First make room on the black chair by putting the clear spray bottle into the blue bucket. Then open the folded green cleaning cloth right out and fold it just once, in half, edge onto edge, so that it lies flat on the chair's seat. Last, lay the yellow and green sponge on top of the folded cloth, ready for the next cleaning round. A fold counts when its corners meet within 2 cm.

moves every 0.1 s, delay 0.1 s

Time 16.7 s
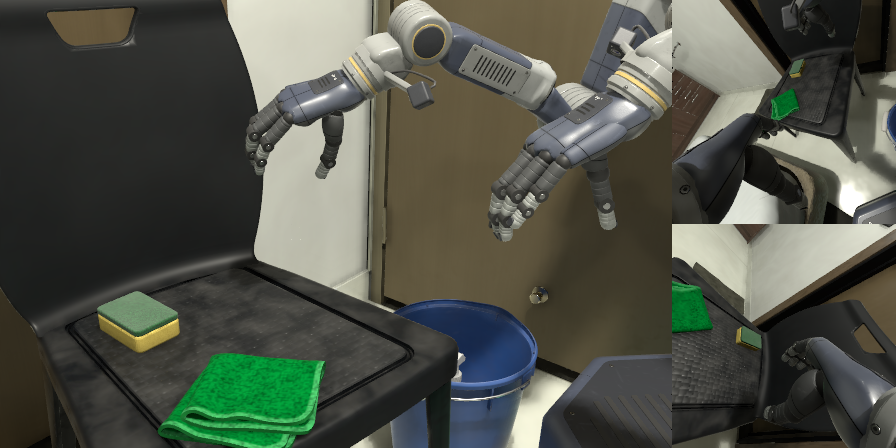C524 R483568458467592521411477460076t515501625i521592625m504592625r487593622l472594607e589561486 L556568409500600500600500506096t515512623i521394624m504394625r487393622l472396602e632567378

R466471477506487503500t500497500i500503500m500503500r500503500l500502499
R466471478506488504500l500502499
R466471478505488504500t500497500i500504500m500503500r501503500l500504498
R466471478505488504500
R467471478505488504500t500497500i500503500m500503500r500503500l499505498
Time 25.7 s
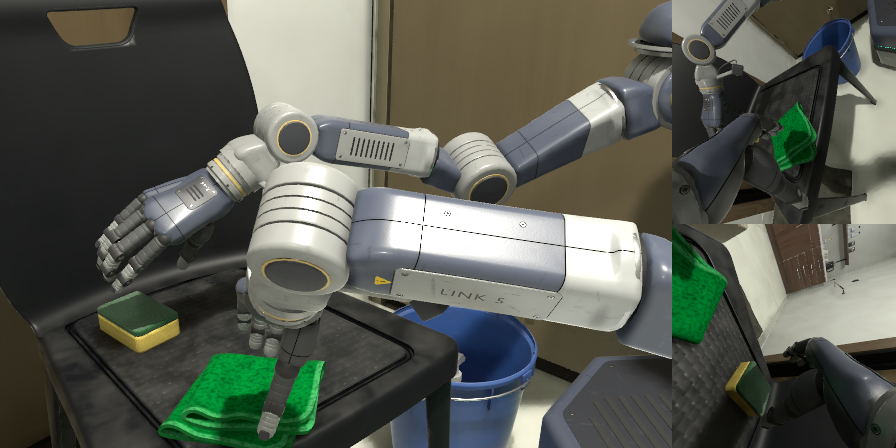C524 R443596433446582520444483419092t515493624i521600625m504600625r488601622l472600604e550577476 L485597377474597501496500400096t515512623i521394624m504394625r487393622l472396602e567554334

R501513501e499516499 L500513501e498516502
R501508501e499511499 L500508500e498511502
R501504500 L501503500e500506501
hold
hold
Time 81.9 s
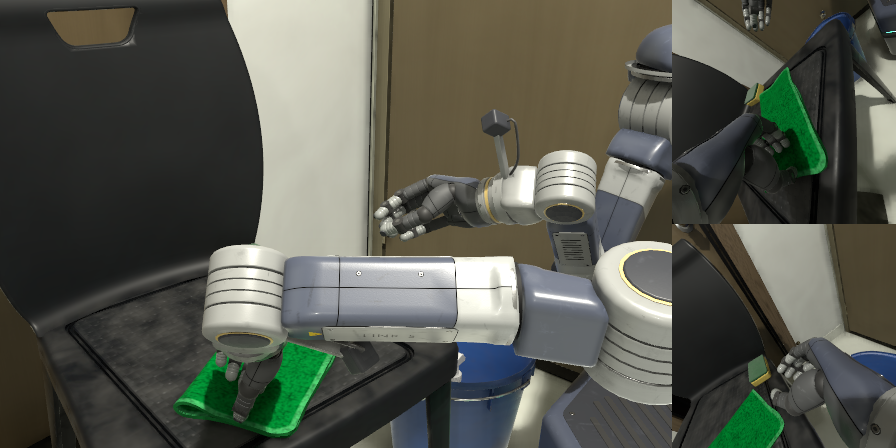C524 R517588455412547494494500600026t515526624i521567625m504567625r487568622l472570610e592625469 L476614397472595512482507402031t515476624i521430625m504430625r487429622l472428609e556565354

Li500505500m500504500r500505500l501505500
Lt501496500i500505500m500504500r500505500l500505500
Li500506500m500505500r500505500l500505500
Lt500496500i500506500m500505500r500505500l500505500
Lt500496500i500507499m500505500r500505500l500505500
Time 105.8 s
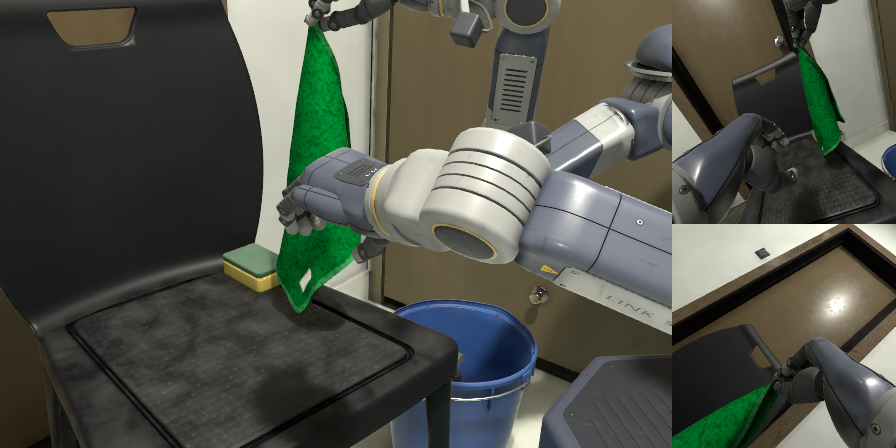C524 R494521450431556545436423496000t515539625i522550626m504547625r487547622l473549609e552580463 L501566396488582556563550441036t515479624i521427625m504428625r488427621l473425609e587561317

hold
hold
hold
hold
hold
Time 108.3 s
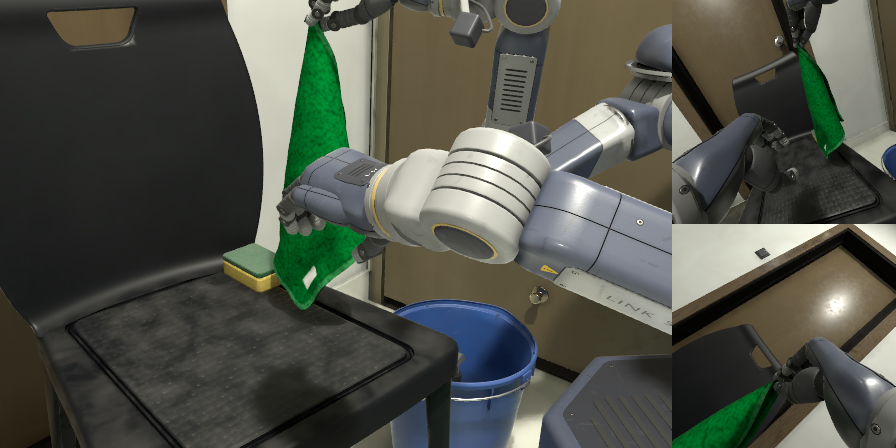C524 R494521450431556545436423496000t515539625i522550626m504547625r487547622l473549609e552580463 L501566396488582556563550441036t515479624i521427625m504428625r488427621l473425609e587561317

hold
hold
hold
hold
hold
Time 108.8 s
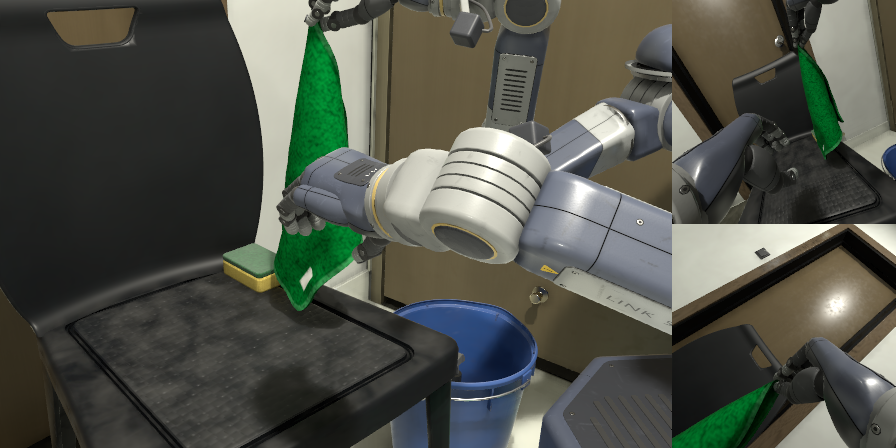C524 R494521450431556545436423496000t515539625i522550626m504547625r487547622l473549609e552580463 L501566396488582556563550441036t515479624i521427625m504428625r488427621l473425609e587561317

hold
hold
hold
hold
hold
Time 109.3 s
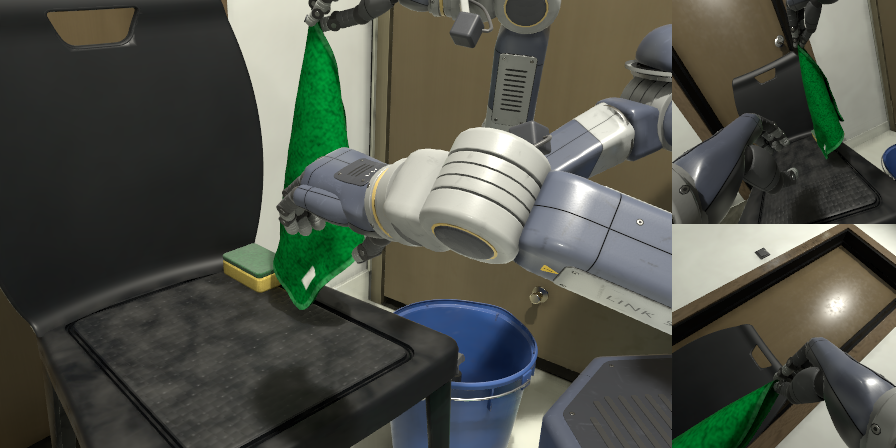C524 R494521450431556545436423496000t515539625i522550626m504547625r487547622l473549609e552580463 L501566396488582556563550441036t515479624i521427625m504428625r488427621l473425609e587561317

hold
Re495496510
R501499501e488487526
Re485478536
Re487475537
Re490472535
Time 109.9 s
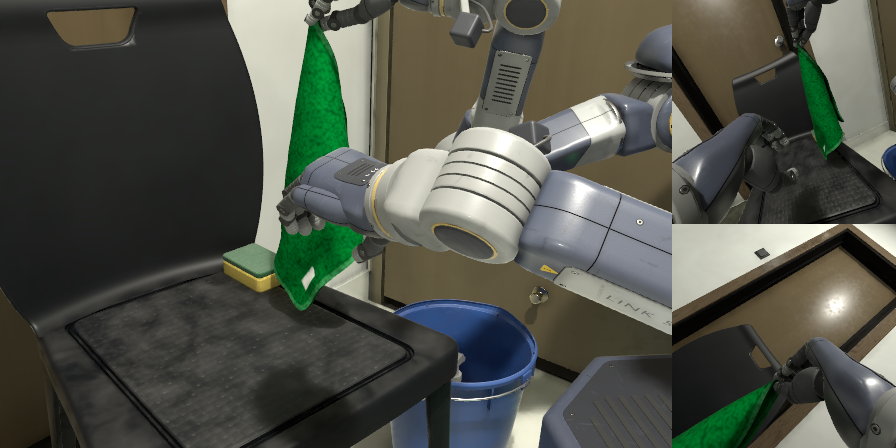C524 R494521450430556546436423496000t515539625i522550626m504547625r487547622l473549609e548575473 L501566396488582556563550441036t515479624i521427625m504428625r488427621l473425609e587561317

Re493470533
Re496466531
Re498464530
Re502462527
Re505461525
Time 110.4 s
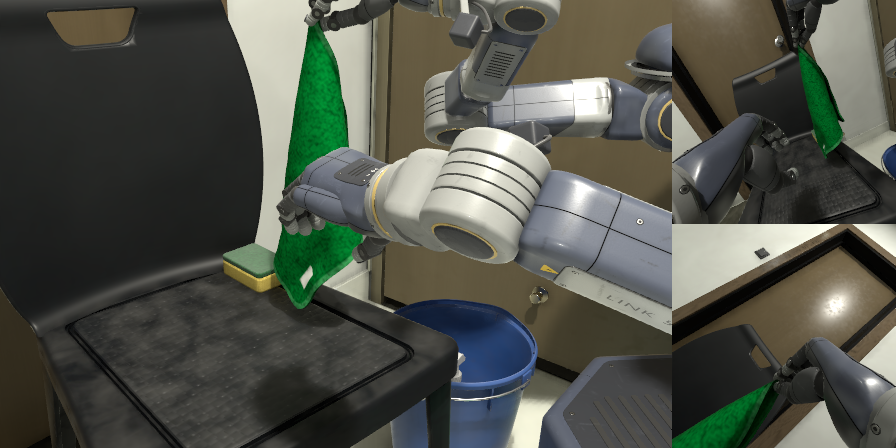C524 R494521450430555546436423496000t515538625i522550626m504547625r487547622l473549609e544557491 L501566396488582556563550441036t515479624i521427625m504428625r488427621l473425609e587561317

Re508460522
Re511459519
Re514459516
Re511472509
hold
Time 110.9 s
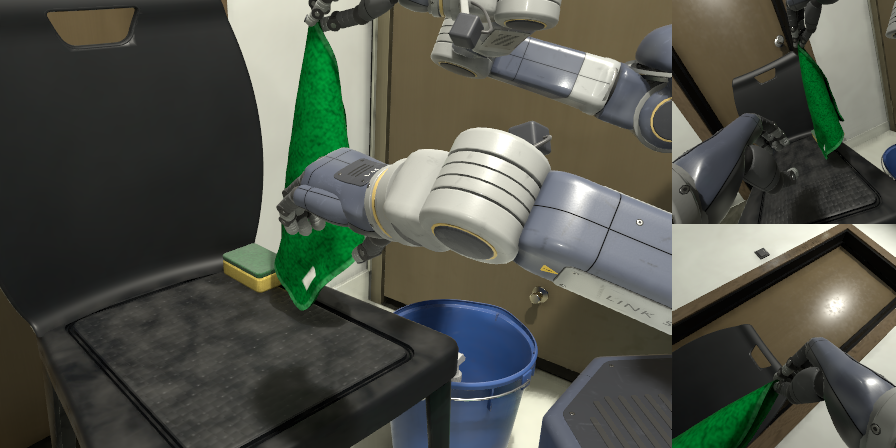C524 R494521450430555546436423496000t515538625i522550626m504547625r487547622l473549609e550534503 L501566396488582556563550440036t515479624i521427625m504428625r488427621l473425609e587561317

hold
hold
hold
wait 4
L505500507499492497500t500499500l500501500e507483494
L509501513499486494500t500494500i500503500m500501500e514470492
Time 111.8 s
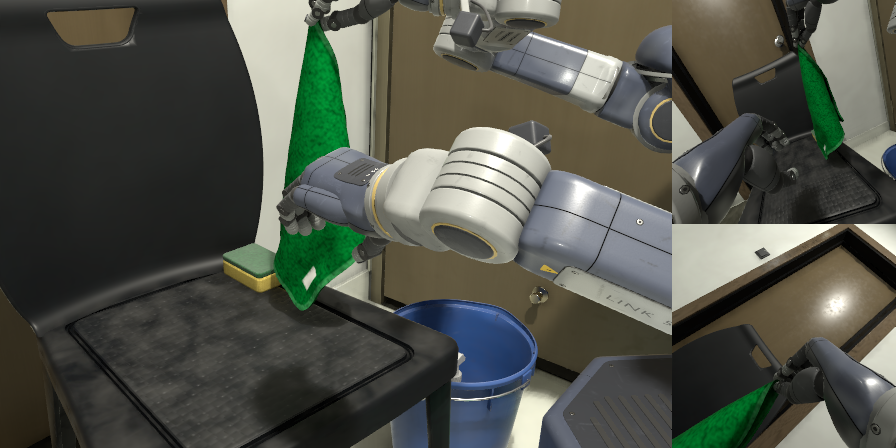C524 R494521450431556545436423496000t515538625i522550626m504547625r487547622l473549609e551532504 L501566397487582556564550442036t515479624i521427625m504428625r488427621l473425609e587561317

L507499510499490496500t500498500i500501500e505491497
Re500500500 Lt500501500e496519502
Le492530505
Le491535508
Le490536511
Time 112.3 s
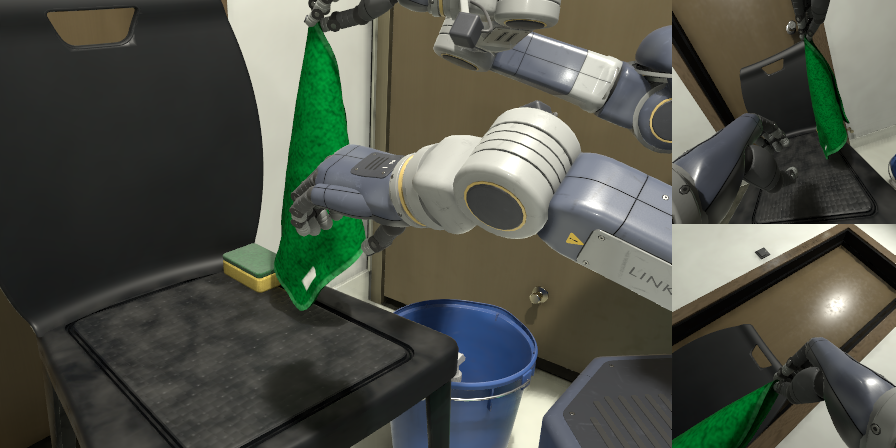C524 R494521450431556545436423496000t515538625i522550626m504547625r487547622l473549609e551532504 L503567400485583553573546449034t515478624i521429625m504429625r488427621l473426609e589561316

Ll500501500e490533513
L505501507499493497500t500497500i500501500r500502500e493520509
L511501516498481492500t501492499i500504500m500502500l500501500e499493499
L515501523497475489500t500497500i500501500m500501500r500503500l500502500e495476498
L516501525498473489500t500491498i500505499m500504499e485474506
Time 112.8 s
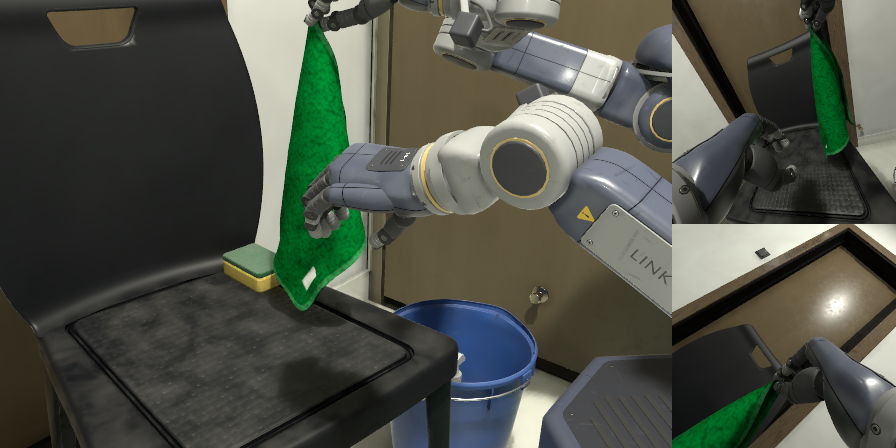C524 R494521450430556545436423496000t515538625i522550626m504547625r487547622l473549609e551532504 L506567404482586548585538463028t516473624i521431625m504430625r488429621l472427609e585572320

L514502526500472489500t499501500i500501500m500501500r500503500l500503500
L513502528503471489500t500495499i500504500m500502500
L512503532507471491500t500503501i500499501m500499501l500502500
L510504535512472493500t501495499i500503499m500502499e466486533
L508506537517475496500t500502501i500501500m500501500e469495535
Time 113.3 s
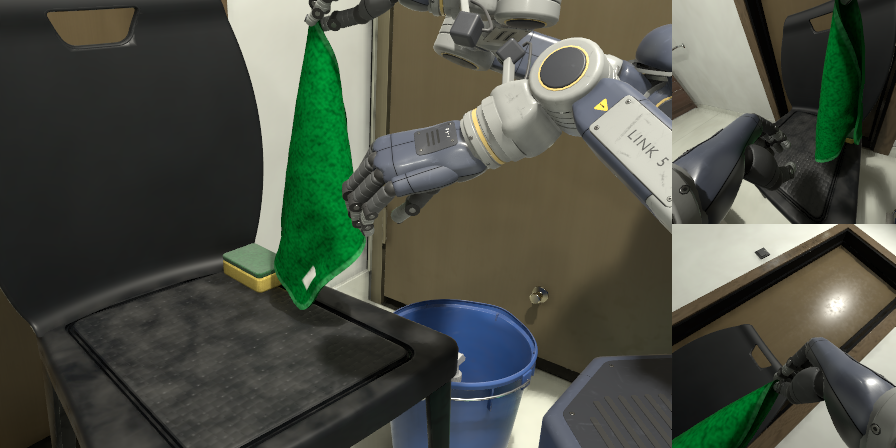C524 R494521450431556545436423496000t515538625i522550626m504547625r487547622l473549609e551532504 L513569419475587542597520515023t515470624i521433625m504432625r488433621l472431609e573558328

L506506537521478500500t500503501i500499500m500502500
L505507537524480503500i500499501
L503508538525481505500i500499500
L501509536522484505500e483520540
L497510531517488504500e488516534
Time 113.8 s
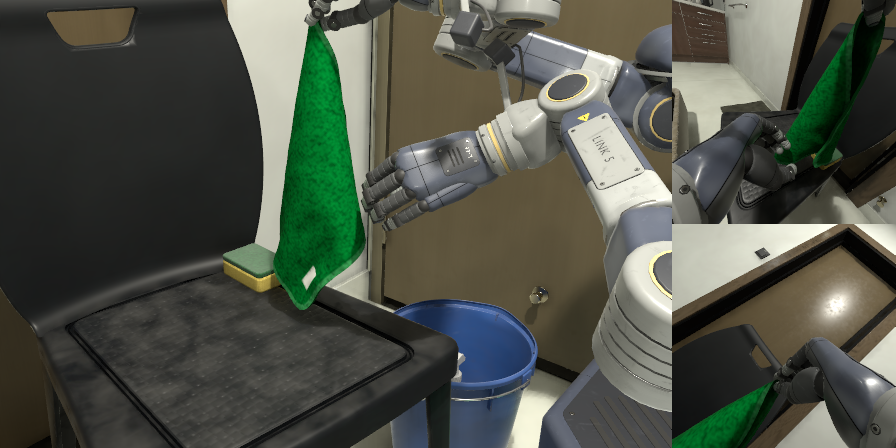C524 R494521450431556545436423496000t515538625i522550626m504547625r487547622l473549609e551532504 L515572441453564561582506557024t515472624i521434625m504434625r488433621l472431609e558563349

L493510524511492503500e492512527
L491510518505496501500e495508518
L492508511
L496504505
hold
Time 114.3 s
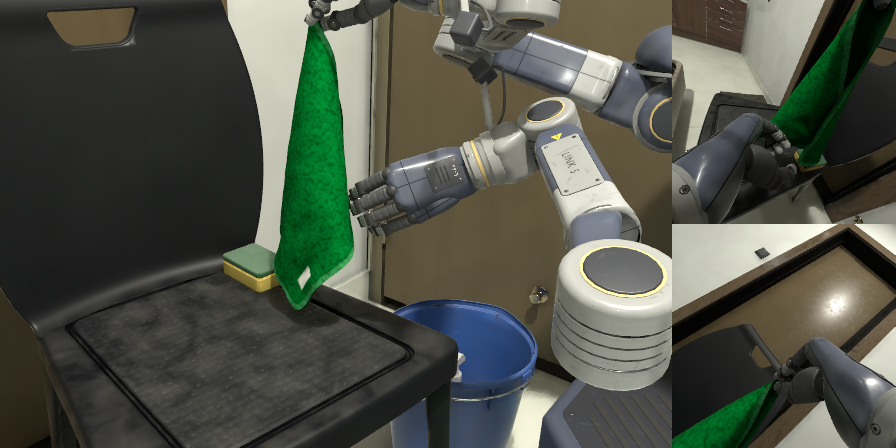C524 R494521450431556545436423496000t515538625i522550626m504547625r487547622l473549609e551532504 L510577451445554564576500565024t515473624i521433625m504434625r488433621l472431609e554569362

hold
L501499499
hold
hold
L501499499
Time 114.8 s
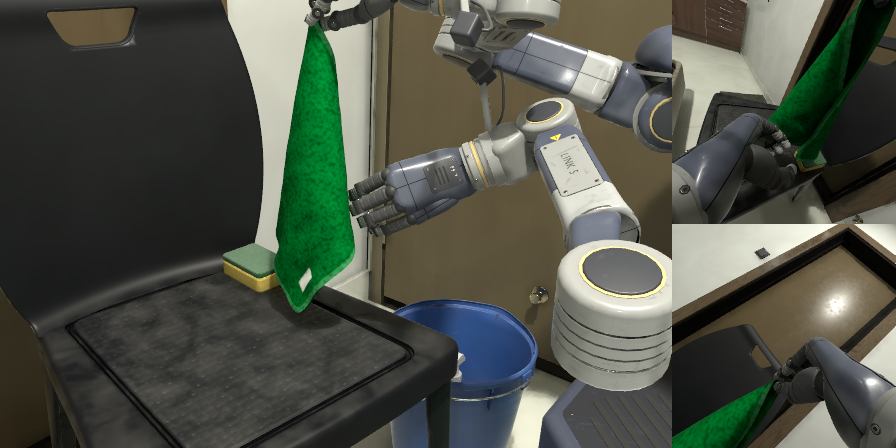C524 R494521450430556545436423496000t515538625i522550626m504547625r487547622l473549609e551532504 L510577451445554564576500565024t515473624i521433625m504434625r488433621l472431609e554569363

hold
hold
hold
hold
hold
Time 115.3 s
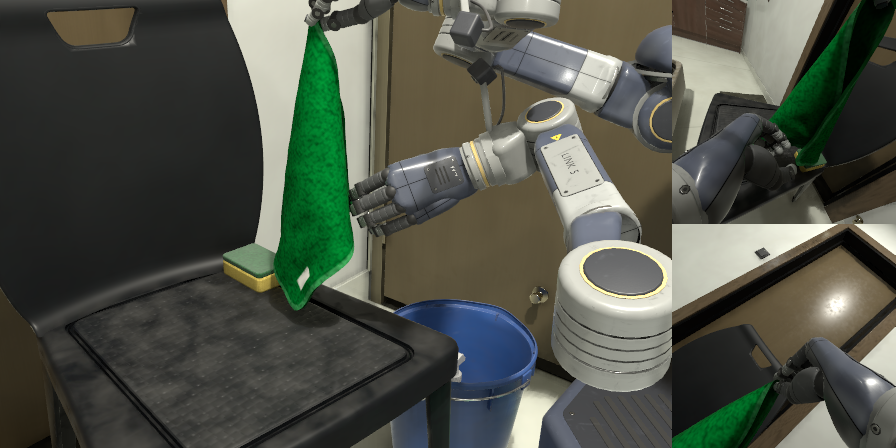C524 R494521450431556545436423496000t515538625i522550626m504547625r487547622l473549609e551532504 L511577451445554564576500565024t515473624i521433625m504434625r488433621l472431609e554569362

hold
hold
hold
hold
hold
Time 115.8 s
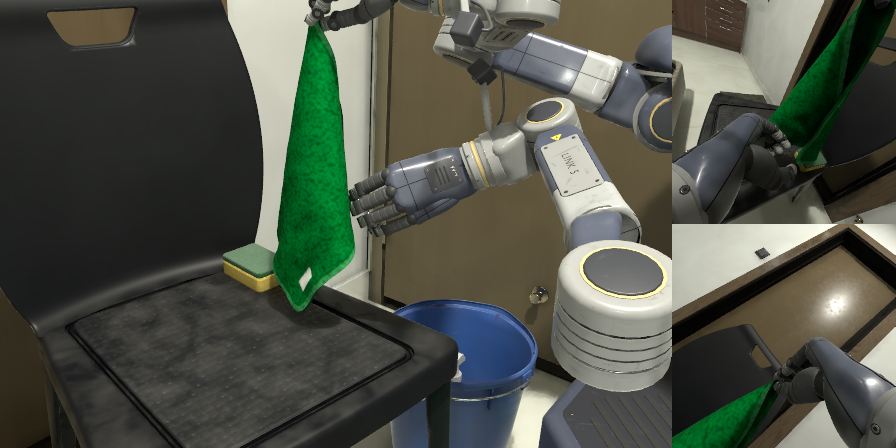C524 R494521450431556545436423496000t515538625i522550626m504547625r487547622l473549609e551532504 L511577451445554564576500565024t515473624i521433625m504434625r488433621l472431609e554569362

hold
hold
hold
hold
hold
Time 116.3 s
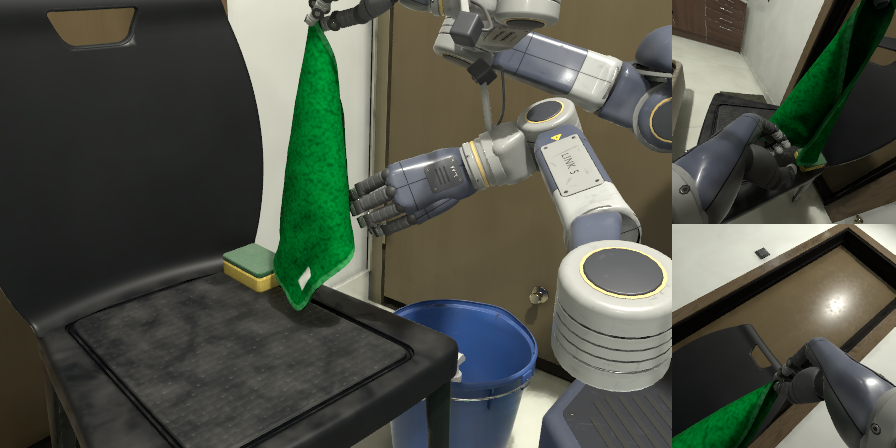C524 R494521450431556545436423496000t515538625i522550626m504547625r487547622l473549609e551532504 L511577451445554564576500565024t515473624i521433625m504434625r488433621l472431609e554569362

hold
hold
L496502504
L491505509
L490506511
L490506510
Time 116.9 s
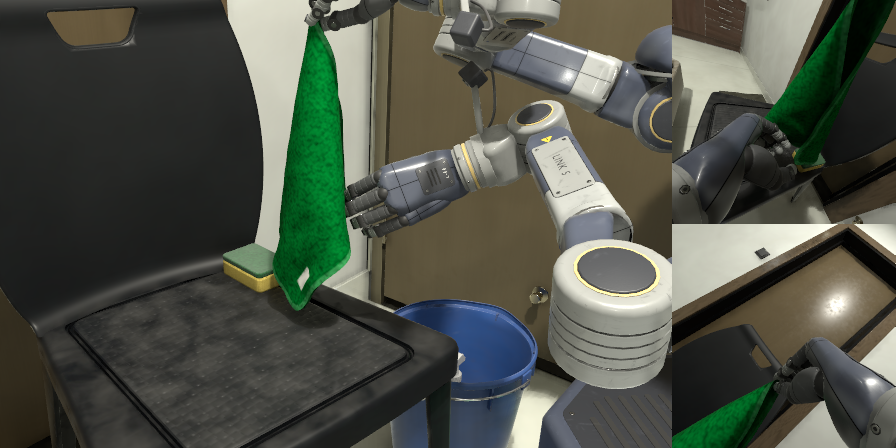C524 R494521450431556545436423496000t515538625i522550626m504547625r487547622l473549609e551532504 L508579454445554564576500565024t515473624i521433625m504434625r488433621l472431609e554569364

L490506510
L491505509e499501506
L495502505e499498503
R501500500 L499500502
hold
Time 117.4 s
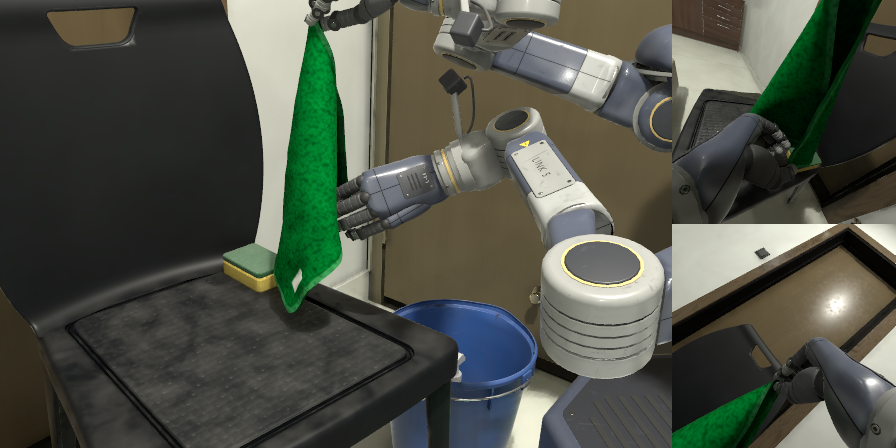C524 R494521450430556545436423496000t515538625i522550626m504547625r487547622l473549609e551532504 L503582458445554564576500565024t515473624i521433625m504434625r488433621l472431609e553570368

Lt500496500i500503500m500504500r500503500l500504500
Lt500495500i500504500r500504500l500505500
Lt500495500i500504500m500505500r500504500l500505500
Lt500496500i500504500m500505500r500504500l500505500
Lt500496500i500504500m500505500r500504500l500505500
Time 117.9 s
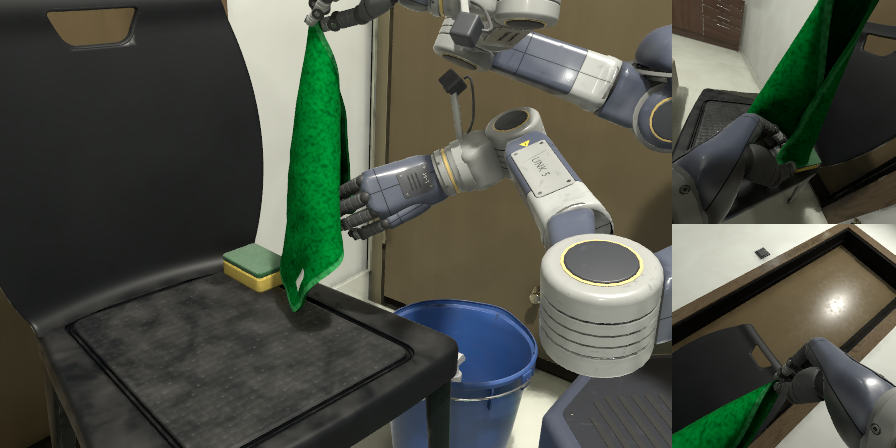C524 R494521450430556545436423496000t515538625i522550626m504547625r487547622l473549609e551532504 L503582458445554564576500565015t515468624i521438625m504439625r488437621l472436609e553570368

Lt500496500i500504500m500505500r500504500l500505500
Lt500495500i500505500m500505500r500504500l500505500
Lt499495500i500505500m500505500r500504500l500505500
Lt499495500i500505500m500505500r500504500l500505500
Lt500495500i500505500m500505500r500504500l501505500
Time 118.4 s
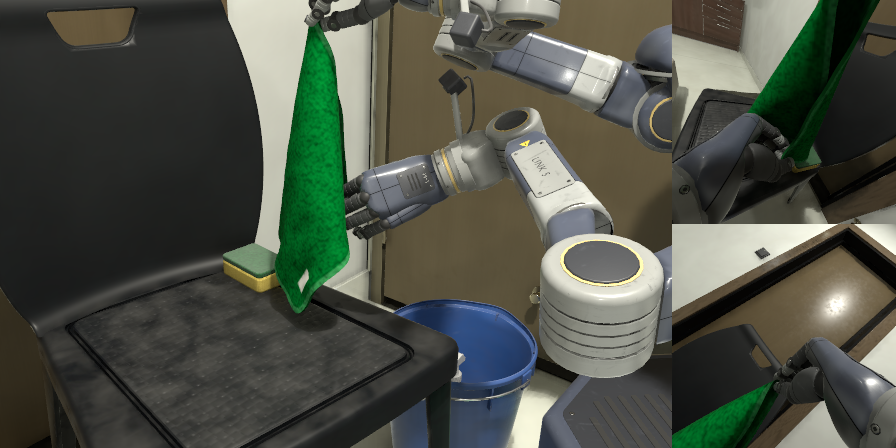C524 R494521450431556545436423496000t515538625i522550626m504547625r487547622l473549609e551532504 L503582458445554564576500565000t515461625i521445625m504447625r488443621l472444609e553570368

Lt500493500i500506500m500505500r500504500l501506500
Li500507499m500506499r500504500
Lt500495498i500506498m500503498r500506500
Lt501486496i499510497m500507498r500505500
Lt502478493i499512496m500508497
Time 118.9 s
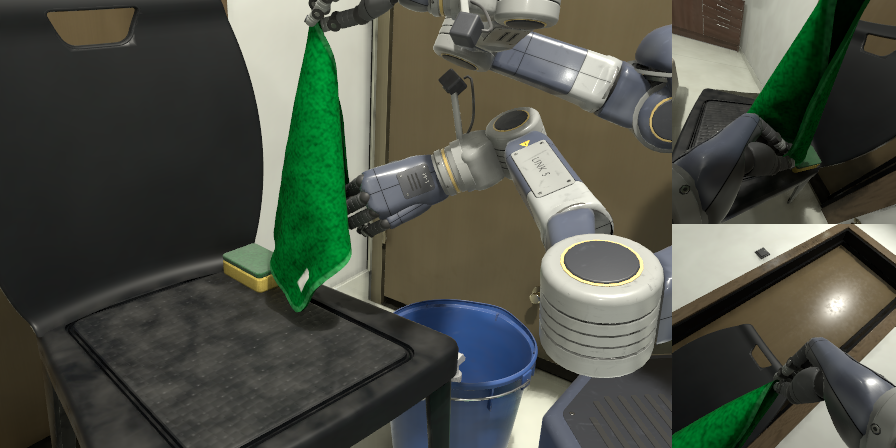C524 R494521450431556545436423496000t515538625i522550626m504547625r487547622l473549609e551532504 L503582458445554564576500565000t515463626i521448626m504450626r488451622l473451609e553570368

Lt502473491i498513495m501508497
Lm501507496r500501500
Lt502474491
L500500500
Li500515494
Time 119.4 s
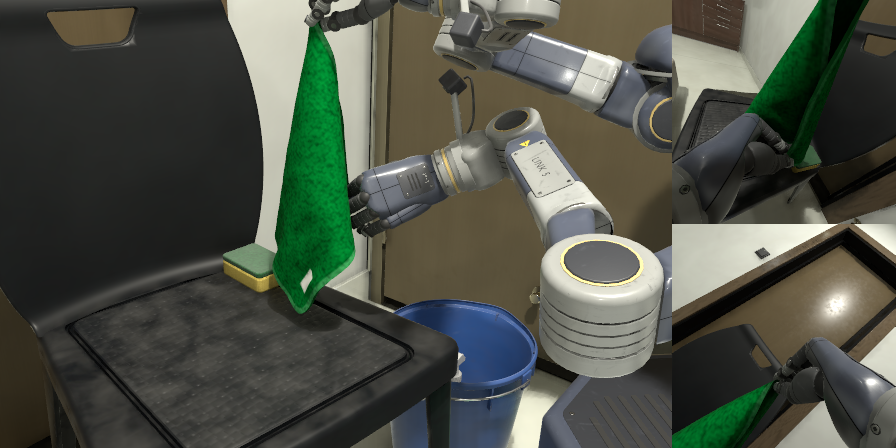C524 R494521450431556545436423496000t515538625i522550626m504547625r487547622l473549609e551532504 L503582458445554564576500565000t514460626i520447626m503451627r488453621l473451609e553570368

hold
Li499515494
hold
hold
hold
